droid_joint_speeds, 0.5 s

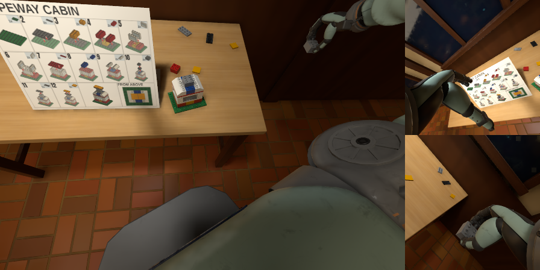R joints 58 131 -78 108 112 -28 26, 386 -599 932, 0 0 -100, 93 -36 0, 26, tips 13 19 104, 18 58 105, 4 58 105. L joints 150 49 -94 100 131 -95 109, 468 3 1178, 0 0 -100, -100 0 0, 81, tips 13 10 103, 18 -89 104, 3 -90 105. Torso joints 177. Base. Head -30 55. Camera 159 -38 1271, 31 -29 -91, -49 -87 10

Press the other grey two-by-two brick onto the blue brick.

[-0.21, -0.14, 0.40, 0.34, -0.74, -0.14, 0.95, 0.85, 0.000, 0.000, 0.000, 0.000, 0.000, 0.000, 0.000, 0.000, 0.000, 0.00, 0.00, 0.00, 0.00, 0.00, 0.00, 0.00, 0.00, 0.000, 0.000, 0.000, 0.000, 0.000, 0.000, 0.000, 0.000, 0.000, 0.000, 0.000, 0.000, 0.000, 0.00, 0.00]
